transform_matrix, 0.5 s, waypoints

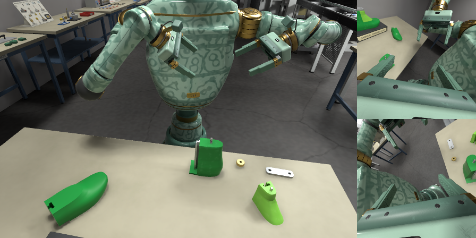R 294 -40 341, -11 78 -62, 88 -22 -43, 110. L 345 127 351, -3 -90 -43, -98 -5 18, 110. Base. Camera 985 -177 597, -81 11 -58, 13 99 0
right matrix: 0.470 0.876 -0.108 0.294 0.590 -0.220 0.777 -0.040 0.656 -0.429 -0.620 0.341; gripper: 0.110
left matrix: 0.179 -0.983 -0.033 0.345 -0.430 -0.047 -0.902 0.127 0.885 0.175 -0.431 0.351; gripper: 0.110
base: 0.000 0.000 0.000

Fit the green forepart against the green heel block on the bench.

right matrix: 0.470 0.876 -0.108 0.294 0.590 -0.220 0.777 -0.040 0.657 -0.429 -0.620 0.341
left matrix: 0.435 -0.900 0.037 0.375 -0.749 -0.384 -0.539 0.165 0.499 0.207 -0.841 0.274
